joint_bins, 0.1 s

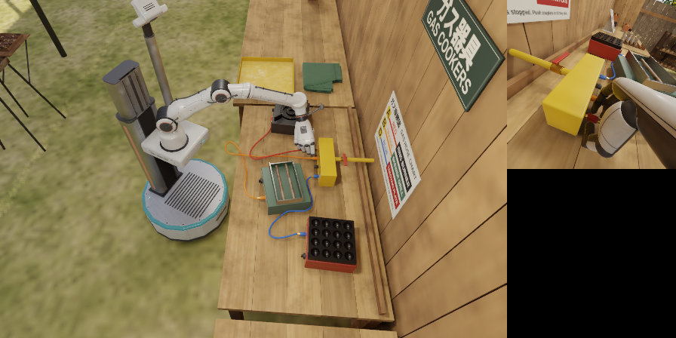R joints -31 55 53 -65 78 99, 821 292 850, 30 14 -94, 39 -92 -1, 11, tips 24 44 155, 26 89 156, 9 63 100, -14 58 86, -30 56 78. Torso joints 423. Base. Camera 1097 -874 2212, -30 52 -80, 88 47 -2

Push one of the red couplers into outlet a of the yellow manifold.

128 134 116 128 139 113 20 128 128 128 128 128 128 128 128 128 128 128 128 128 128 128 128 128 128 128
